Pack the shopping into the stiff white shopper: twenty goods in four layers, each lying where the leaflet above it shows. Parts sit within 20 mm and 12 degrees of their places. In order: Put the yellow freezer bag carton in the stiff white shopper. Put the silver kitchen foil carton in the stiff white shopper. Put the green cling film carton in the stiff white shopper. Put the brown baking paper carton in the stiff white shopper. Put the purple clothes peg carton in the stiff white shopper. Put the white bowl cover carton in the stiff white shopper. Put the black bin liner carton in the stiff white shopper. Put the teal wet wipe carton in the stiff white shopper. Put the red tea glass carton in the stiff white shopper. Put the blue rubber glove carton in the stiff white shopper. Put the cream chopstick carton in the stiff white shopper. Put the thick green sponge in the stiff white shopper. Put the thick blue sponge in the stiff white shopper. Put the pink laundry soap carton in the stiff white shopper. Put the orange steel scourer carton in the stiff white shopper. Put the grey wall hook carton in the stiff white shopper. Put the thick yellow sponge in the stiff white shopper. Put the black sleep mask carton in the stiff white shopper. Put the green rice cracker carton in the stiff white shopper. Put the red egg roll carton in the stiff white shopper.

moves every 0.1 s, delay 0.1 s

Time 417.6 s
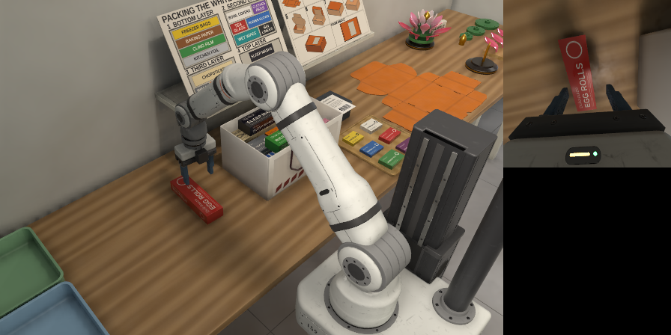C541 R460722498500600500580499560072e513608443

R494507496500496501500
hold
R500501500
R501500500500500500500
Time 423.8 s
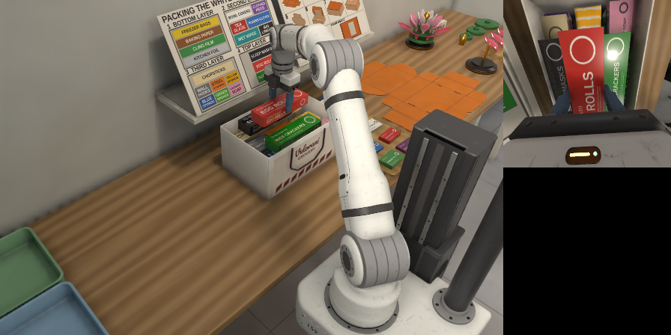C541 R525691549500600500568500426058e545609461

R500511499
R500522497
R502527495
R504521493
R510512488
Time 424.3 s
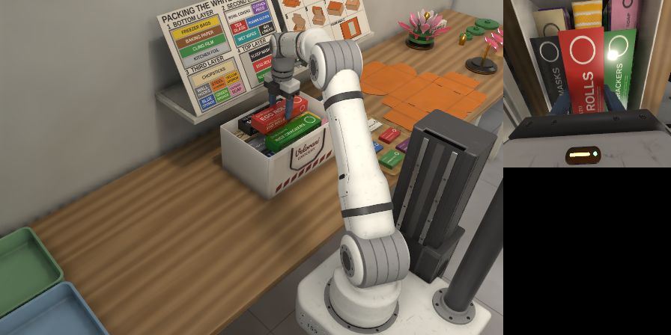C541 R525698548500600500568500426058e545610462

R514504484
R512499487
R506498494
R495497505
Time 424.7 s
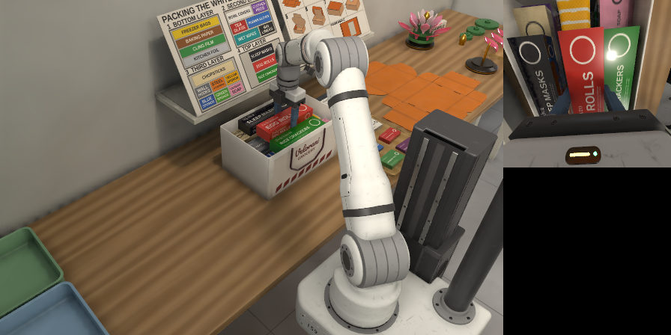C541 R529701543500600500568500426058e547606459

R489497512
R490505510
R497514504
R501518499
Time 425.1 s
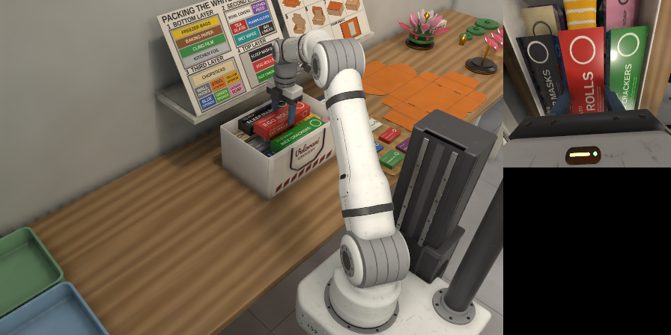C541 R526701546500600500568500427058e546609462

R501517499
R500513500
R500507500
hold
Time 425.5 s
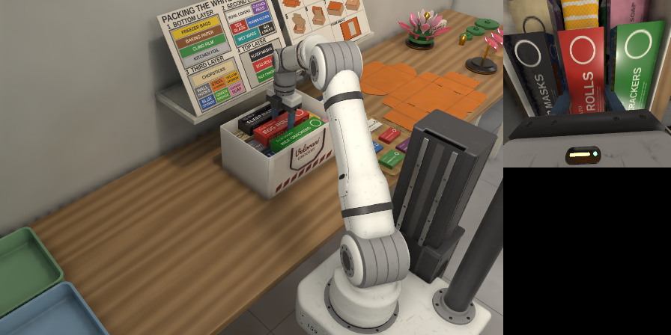C541 R527708546500600500568500426058e546611463

hold
hold
R500502499500500500514
R500502499500500500507
hold
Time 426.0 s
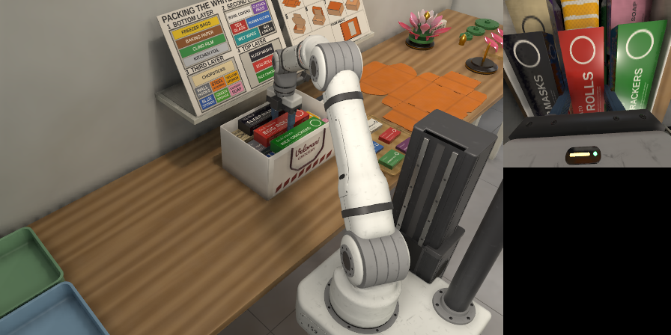C541 R527708546499600500568501426058e546611463

R500501500
hold
hold
R500495500
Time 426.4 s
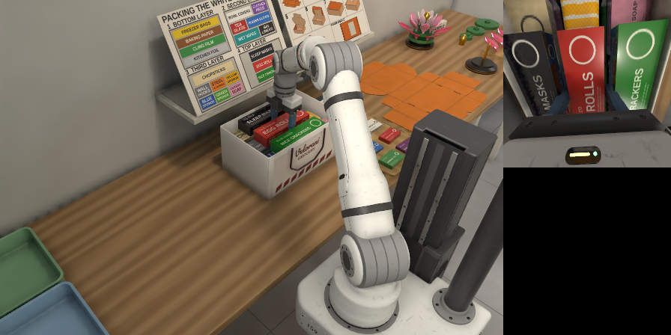C541 R527708546500600500568500426065e546611463

R499487500
R500476500
R500466500
R502458496
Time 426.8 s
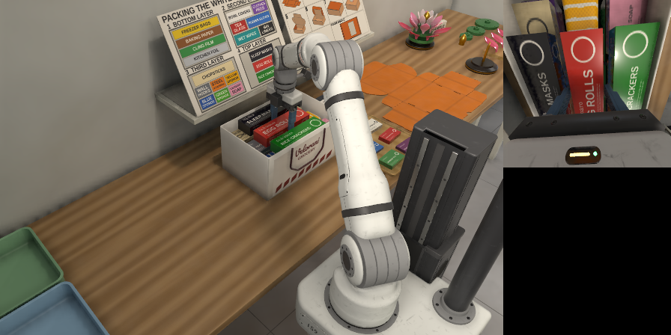C541 R527704546500600500568500426065e546609462

R505453488
R511458476500500500535
R518469465
R522480457
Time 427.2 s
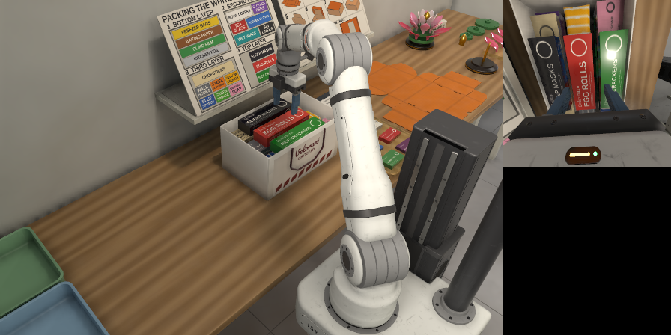C541 R529687541500600500568501426065e548601454

R524488452
R524493451
R524495450
R524494451
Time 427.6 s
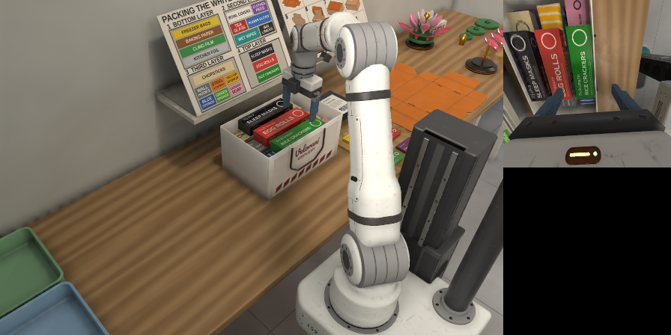C541 R538681523499600501568501426097e554589437

R524494452
R521495458
R515497469
R509498481
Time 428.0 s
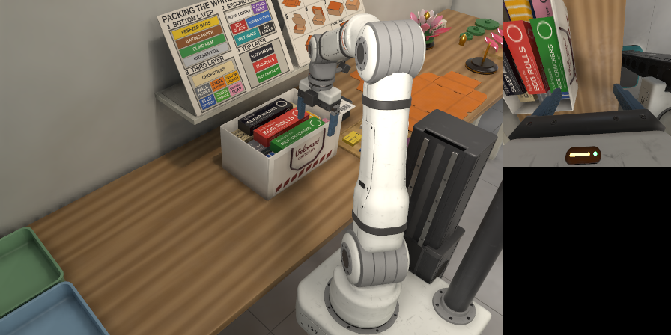C541 R547679504499600501568501426100e559582420

R504499492
hold
hold
hold
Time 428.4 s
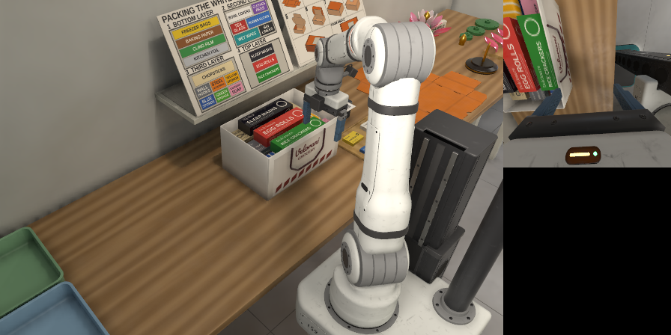C541 R550678499500600500568501426100e560580415

hold
hold
hold
hold
